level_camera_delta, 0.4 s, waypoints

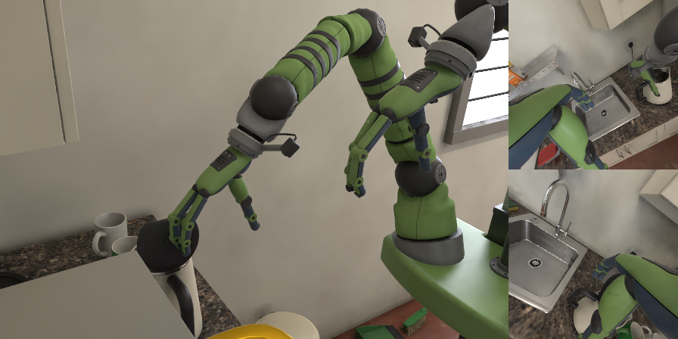R -44 456 701, 0 100 0, -85 0 -53, 118, tips 15 -28 141, 23 110 144, 6 110 144. L 204 286 607, 0 100 0, 85 0 53, 118, tips 15 27 141, 23 -110 144, 6 -110 144. Camera 742, 1 42 91, 100 -3 0

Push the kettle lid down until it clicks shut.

R454505569500500500500 L500500500500500500500
